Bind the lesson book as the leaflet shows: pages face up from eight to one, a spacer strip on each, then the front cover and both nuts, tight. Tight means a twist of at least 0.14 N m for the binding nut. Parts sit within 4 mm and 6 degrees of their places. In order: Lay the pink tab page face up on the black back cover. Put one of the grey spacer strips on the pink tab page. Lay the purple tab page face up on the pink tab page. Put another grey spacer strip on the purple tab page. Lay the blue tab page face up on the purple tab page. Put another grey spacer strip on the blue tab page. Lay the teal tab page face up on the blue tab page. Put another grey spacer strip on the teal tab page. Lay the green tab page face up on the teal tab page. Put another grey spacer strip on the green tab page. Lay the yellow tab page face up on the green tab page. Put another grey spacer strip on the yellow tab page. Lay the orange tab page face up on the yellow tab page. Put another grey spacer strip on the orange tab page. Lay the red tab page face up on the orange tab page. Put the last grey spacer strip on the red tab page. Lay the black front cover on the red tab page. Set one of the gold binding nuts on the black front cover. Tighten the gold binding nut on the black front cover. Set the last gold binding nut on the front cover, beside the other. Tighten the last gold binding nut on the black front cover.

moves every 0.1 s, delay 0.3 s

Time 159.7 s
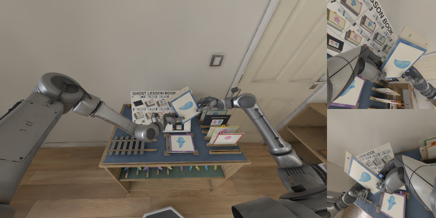C542 R548605367411536471481529594017t516534634i524568636m506566635r489566631e624615280 L526614359598506517518459410000t517457634i526441635m506442635r489454560e418548319 E488541

Rr500501500 Lt501482493
Lt501482493
Lt501482493
Lt501482493i497511496
Lt501482493
R501498499 L498500498t501483493
R504497500 L495502498t501482494
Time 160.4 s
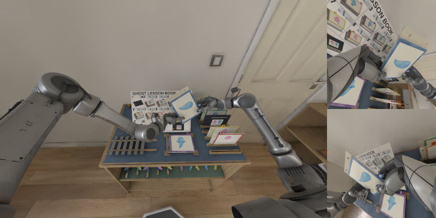C542 R548605367411536471481529594024t515531634i525571636m506571635r489571632e624615280 L526614359598506517518459410000t517457634i526441635m506442635r489454560e418548319 E488541

R508495501 L493503496499499499500t501482494
R511493502 L493504495498498498500t501482494
R515492504 L497504493496497497500t501482493
R519492506500500499500 L501504493494496495500t501482493
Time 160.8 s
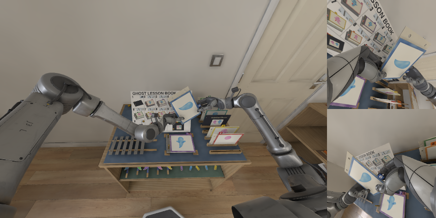C542 R549605368411536471481529594024t515531634i525571636m506571635r489571632e624615280 L525615359598506517518460410000t517458634i526441636m506442635r489454560e417549319 E488541

R523491508501500497500 L504503492493495494500t501482493
R525492509502500494500 L505503491493494493500t501482493
R525494511503500491500 L506504489492493492500t501482493
R523496512504500488500 L507504489490492492500t500482493
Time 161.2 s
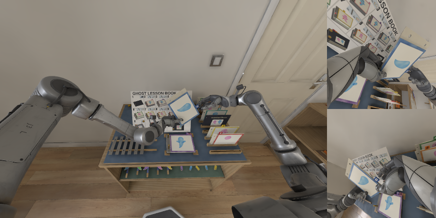C542 R555602370412536471481529594024t515531634i525571636m506571635r489571632e627612281 L524617357598503521520454414000t517457634i526441636m506442635r489454560e416552319 E488541

R521498513505500486500t500502501i500497500m500497501r500497500 L507505488489491491500t500482493m500507497
R521498514506500485500t500503499i500497499m501500500 L508505487489491490500t500482493
R522498514506499484500t501512497i499493498m500497499 L508505486488491490500t500482493
R521499513505500484500t500501500i500499500m500499500 L508505487488491490500t500483493
